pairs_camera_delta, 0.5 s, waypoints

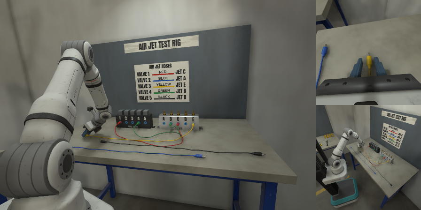R -445 178 967, -67 62 41, 35 -22 91, 32. Base. Camera 370, -6 -98 -21

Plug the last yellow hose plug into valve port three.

position x=+0 y=+5 z=+0 rotation rx=+0.0 ry=+0.0 rz=-0.1 grip=-31
